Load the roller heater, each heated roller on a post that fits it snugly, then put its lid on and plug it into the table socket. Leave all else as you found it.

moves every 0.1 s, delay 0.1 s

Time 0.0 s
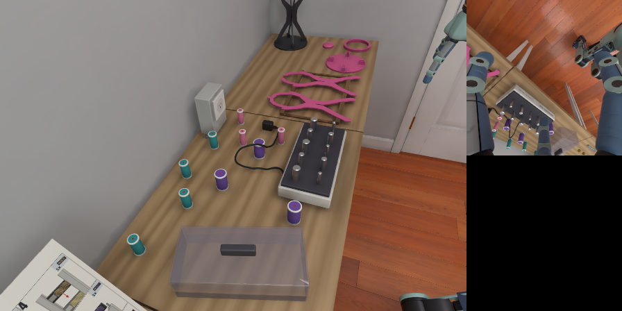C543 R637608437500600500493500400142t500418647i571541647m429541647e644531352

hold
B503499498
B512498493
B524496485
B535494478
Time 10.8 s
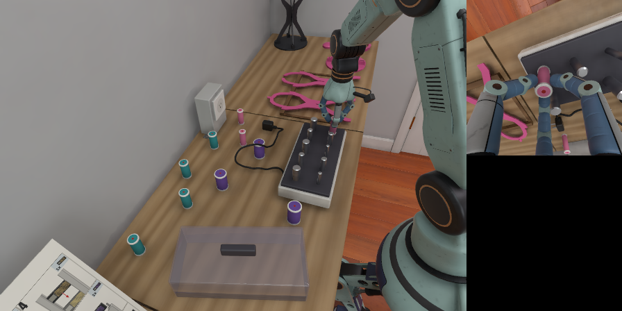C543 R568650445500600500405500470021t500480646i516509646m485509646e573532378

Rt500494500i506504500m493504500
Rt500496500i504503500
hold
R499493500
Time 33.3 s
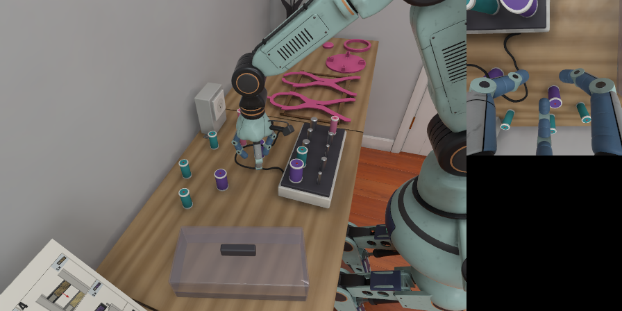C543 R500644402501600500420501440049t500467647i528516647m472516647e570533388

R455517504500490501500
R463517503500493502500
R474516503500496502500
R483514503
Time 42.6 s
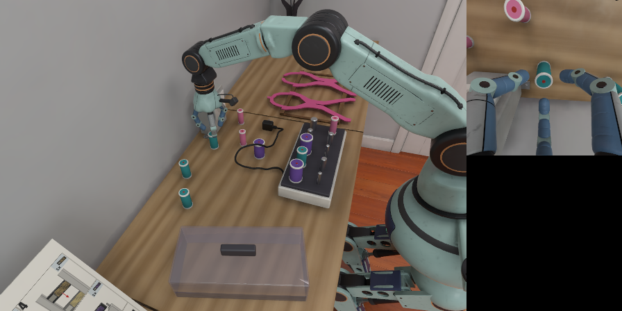C543 R468655453501600500425501433050t500467647i529517647m472516646e541570413

hold
hold
R499509502t500502499i497498499m502499499
R498518502500500501500t500508498i491494497m509495497
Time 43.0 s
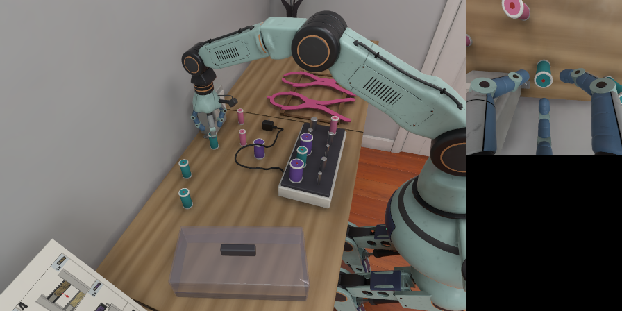C543 R468655453501600500426500433050t500467647i529517647m472516646e541570413

R499520502t500503499i496498499m503498499
R500517500t500508498i491495497m510495497
R500509500t500500501i499500501m501500501
R500503500t500497502i504502502m497502502
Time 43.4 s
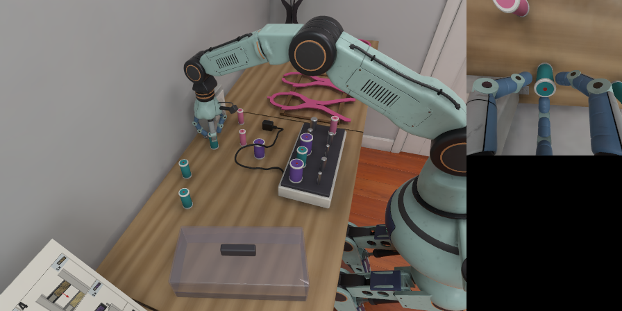C543 R467663454500600500426500433037t500473645i522513645m477513644e540573414

R500500500t500495502
hold
hold
hold
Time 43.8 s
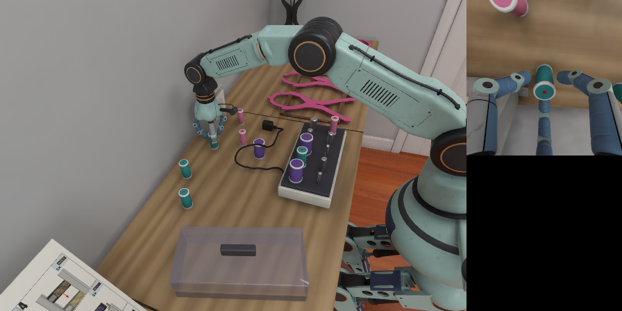C543 R467664454500600500426500433043t500470647i526515647m475515646e540573414

Rt500512500i490494500m510494500
Rt500504499i495497499m505497499
Rt500504500i497498500m503498500
Rt500505500i495498500m504497500
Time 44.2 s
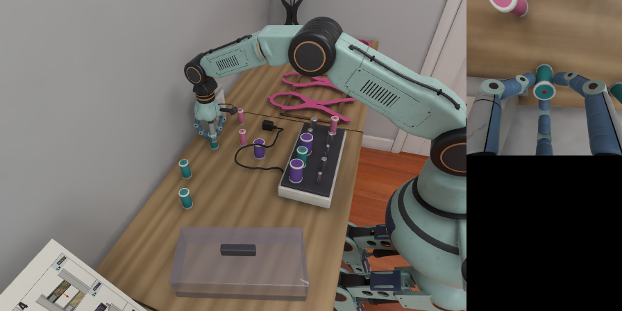C543 R467664454500600500426500433030t500476646i520512646m480512646e540573414

Rt500504500i496498500m503498500
Rt500505500m504498500
Rt500504498i495497498m505497498
Rt500510496i487492494m512493494
Rt500516492i480488488m519489489
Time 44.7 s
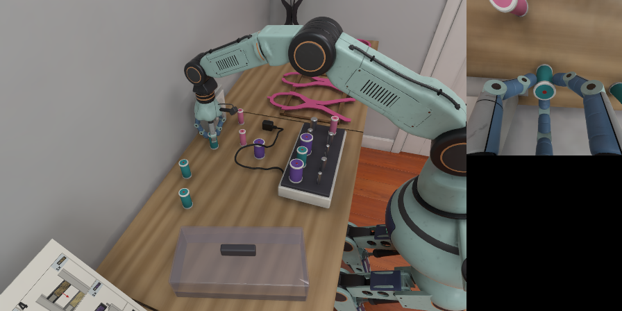C543 R467664454500600500426500433027t500479647i519511647m482511647e540573414

Rt500516492i479488488m520489488
Ri480488488m519489489
hold
hold
R503488500
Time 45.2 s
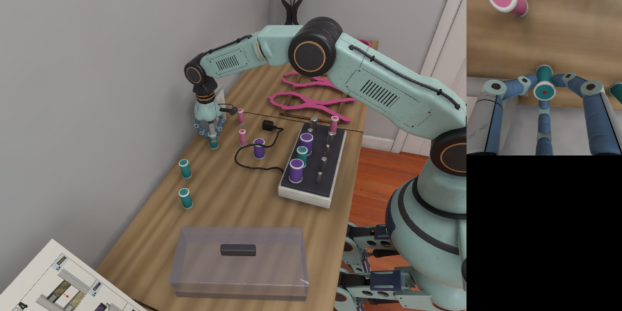C543 R467664454500600500426500433024t500480646i518511646m483510646e540573414

R508476499
R518469498
R529468496500499500500
R537469494
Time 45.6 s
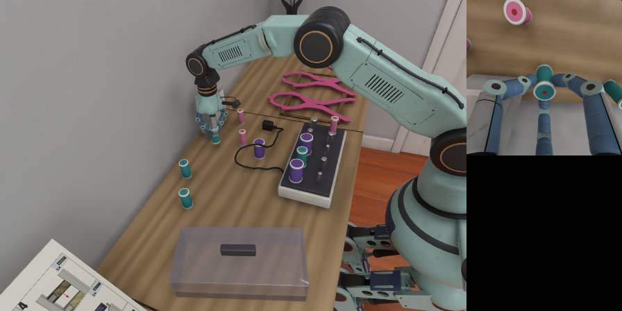C543 R471655453500600500425500433024t500480646i518511646m483510646e544566413

R542472493500498499500
R545478493500498499500
R547482492500498499500
R548484492500497499500
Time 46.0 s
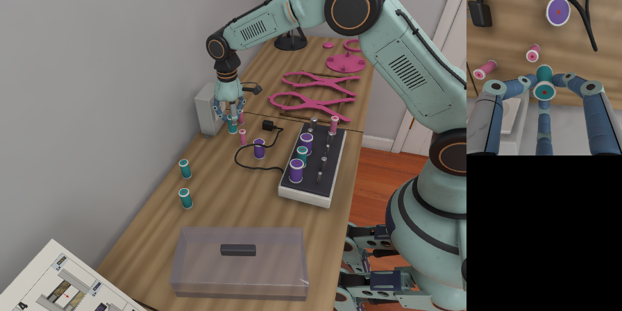C543 R489644450499600501427500431024t500480646i518511646m483510646e557547407

R549485493i481487489
R550486493499498499500
R550488493499498499500
R550489492500498499500
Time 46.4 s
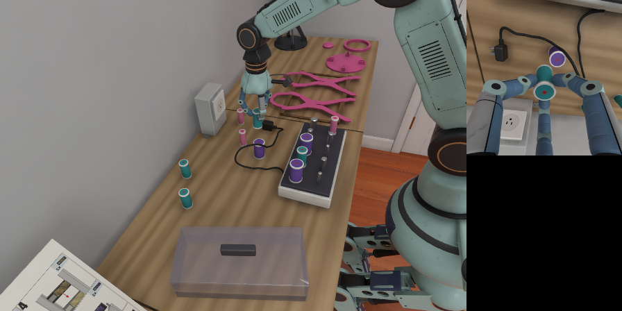C543 R510637446499600501430500429024t500480646i518511646m483510646e573534400

R550489491500497499500
R549491492
R547495493499498499500
R541499494
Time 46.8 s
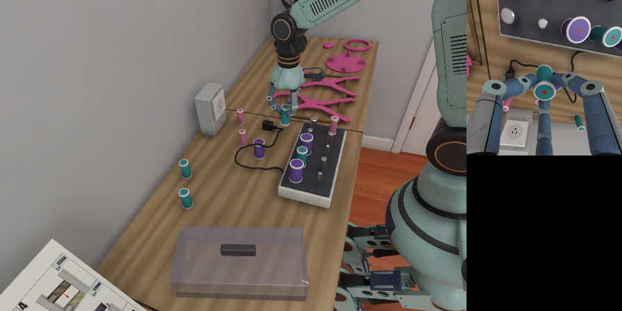C543 R531633441499600501432499427024t500480646i518511646m483510646e588526391

R534504495500499498500
R524509497
R514512498500500499500
R506508499
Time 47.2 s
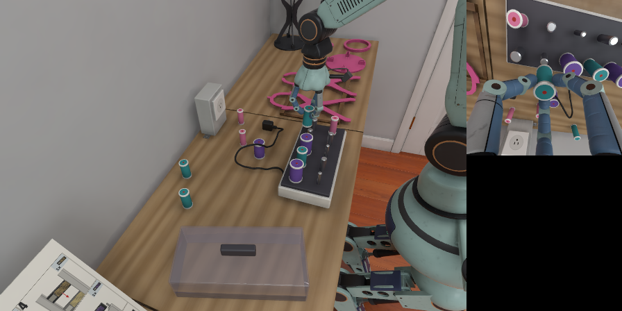C543 R546634438500600500433500425024t500480646i518511646m483510646e595523385

hold
Ri481486488m518490490
R500500500
R500501500
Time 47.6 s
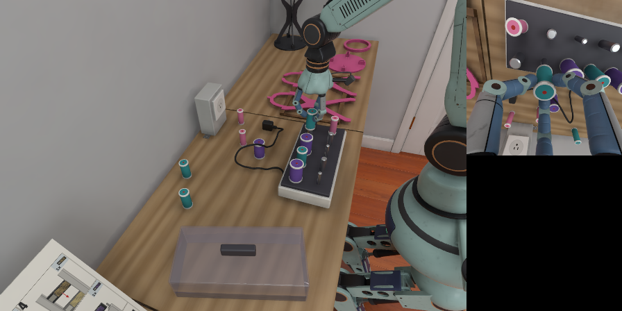C543 R548636438500600500433500426024t500480646i518511646m483510646e595523385

R500503499
R500506498
R500509499
R500512500
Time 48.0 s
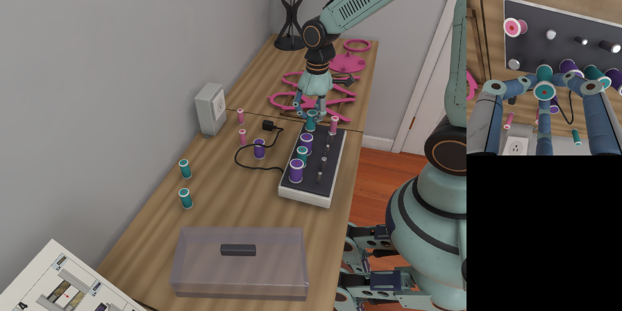C543 R548638437500600500433500426024t500480646i518510646m483510646e594523385

R500517500
R499521500
R499520500
R499516500
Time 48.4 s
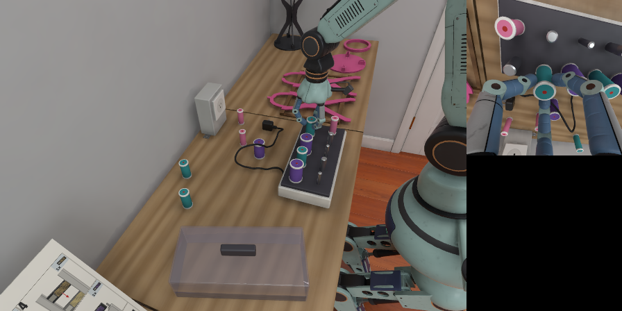C543 R548645437500600500433500426024t500480646i518510646m483510646e591525389

R500510499
R500506499
hold
Ri480488488m516490491
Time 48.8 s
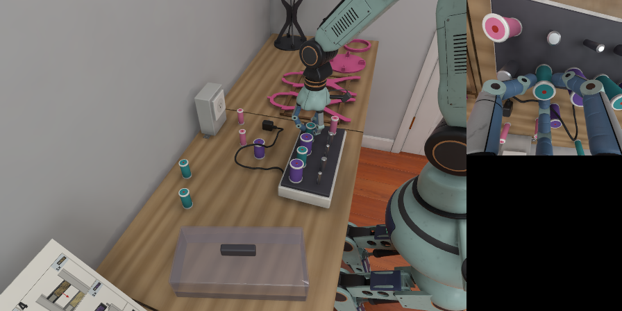C543 R547650438500600500433500426024t500479646i518509646m484510646e588526391

hold
hold
Rt500509497i490494495m509495496
Rt500501500i500499500m501500500
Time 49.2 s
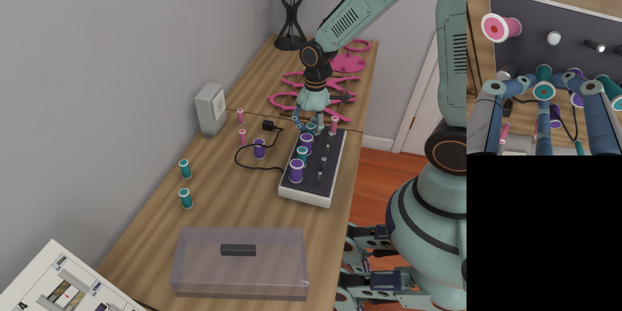C543 R547650437500600500433500426025t500479647i518510646m483509646e588526391

Rt500498500i502501500m498501500
Rt500496500i504502500m497502500
Rt500493499i506504500m493504500
Rt500492499i506504500m493505500
Rt500495499i504503500
Rt500499500
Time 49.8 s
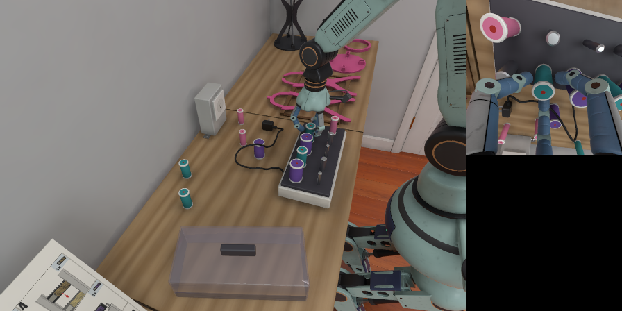C543 R547650437500600500433500426039t500472646i524513646m477513646e588526391

R499494500
R499482500m500500501
R492474495
R479473489
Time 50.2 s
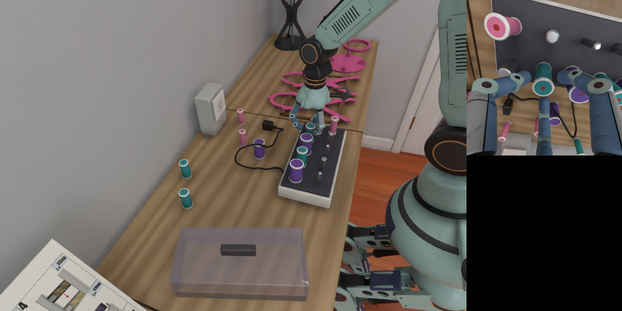C543 R547647437500600500433500426043t500470646i526514646m474515646e590525390

R467479483500499500500
R459487479
R455494476499499500500
R455500475499498500500
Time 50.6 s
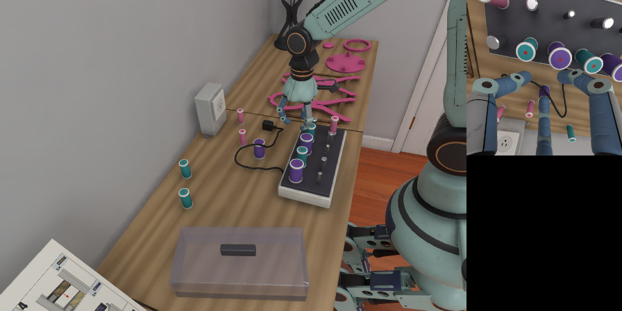C543 R534637431500600501434501425043t500471646i526515646m474515647e590524387

R454504475
R453505476500498501500
R453506476
R455508475499498501500
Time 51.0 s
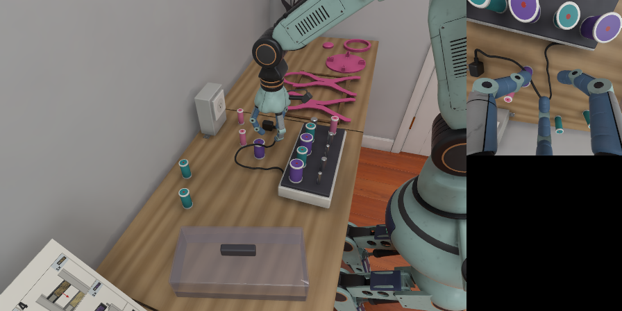C543 R514638421501600501436501423043t500471646i526515646m474515647e580528390

R456509475
R455510476499498501500
R455511476
R456511476500499501500
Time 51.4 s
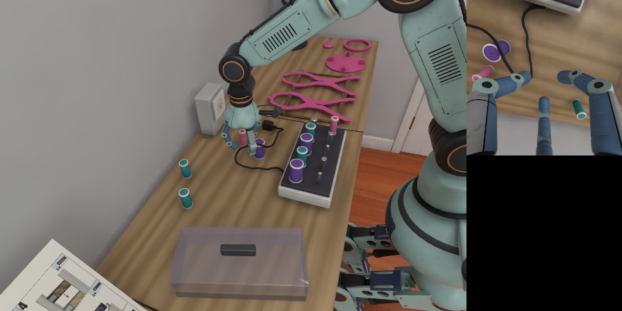C543 R494641411501600500438501422043t500471646i526515646m474515647e566536391

R456511476500498501500
R456512477
R456513477499499501500
R457513477499498501500
